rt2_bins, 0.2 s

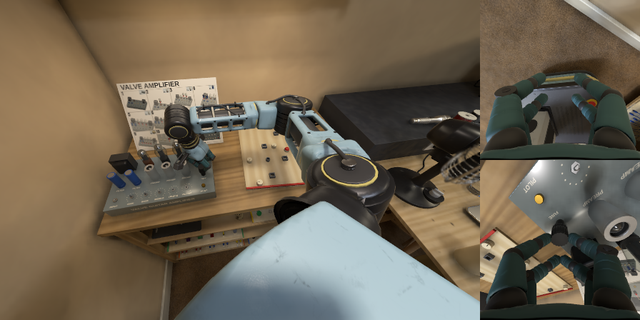R 463 -241 929, 6 -20 -98, 96 29 0, 21, tips 19 -19 131, 19 19 131, -19 7 127, -19 -6 127. L 51 316 418, -10 0 -99, 98 -17 -10, 40, tips 19 28 131, 19 -28 131, -19 -28 131, -19 27 131. Base. Head -47 50. Camera 104 -56 1399, 44 -47 -77, -73 -68 0

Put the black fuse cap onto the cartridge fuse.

0 128 128 126 128 128 128 239 128 128 128 128 128 128 128 128 128 128 128 128 128 128 128 128 128 128 164 128 128 128 128 128 128 128 128 128 128 128 128 128 128 128 128 128
